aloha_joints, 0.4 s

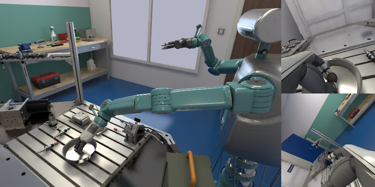R joints 67 38 -29 126 -122 60 -50, 504 -59 1269, 15 99 5, 94 -13 -32, 96, tips 15 -12 123, 21 106 124, 4 106 125. L joints 90 27 -124 33 -115 68 -40, 658 521 866, 37 23 -90, 30 -95 -12, 21, tips 16 -28 124, 21 -66 126, 4 -62 124. Torso joints 287. Camera 121 869 1432, 48 -76 -44, -84 -54 2
[1.573, 0.467, -2.168, 0.573, -2.011, 1.195, -0.705, 0.22, 0.016, -0.028, 0.124, 0.021, -0.066, 0.126, 0.004, -0.062, 0.124, 1.170, 0.671, -0.513, 2.198, -2.123, 1.053, -0.877, 1.00, 0.015, -0.012, 0.123, 0.021, 0.106, 0.124, 0.004, 0.106, 0.125, 0.287]

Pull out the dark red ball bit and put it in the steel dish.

[1.563, 0.460, -2.167, 0.560, -2.011, 1.188, -0.705, 0.06, 0.017, -0.038, 0.121, 0.021, -0.056, 0.123, 0.004, -0.061, 0.124, 1.170, 0.671, -0.513, 2.198, -2.123, 1.052, -0.878, 1.00, 0.015, -0.012, 0.123, 0.021, 0.106, 0.124, 0.004, 0.106, 0.125, 0.287]
